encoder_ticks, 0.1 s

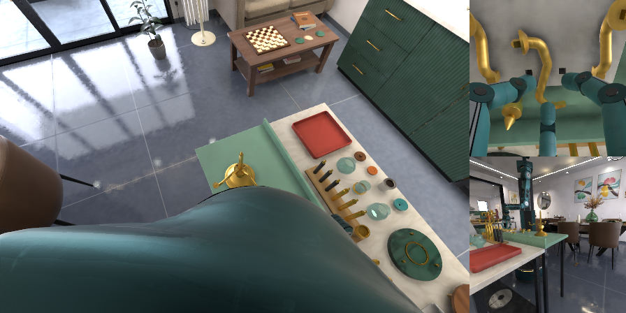R joints 54 3 83 -34 -100 -61, 209 -274 830, 8 -7 -99, 99 12 7, 32, tips 0 -24 153, 23 13 155, -20 12 152. Torso joints 825. Base. Camera 91 18 1700, 44 13 -89, 28 -96 0
2662,2077,2991,1665,913,1357,32,0,-24,153,23,13,155,-20,12,152,825,0,0,2048

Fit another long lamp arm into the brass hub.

2675,2071,3010,1705,889,1446,31,0,-24,153,22,12,154,-20,12,152,825,0,0,2048
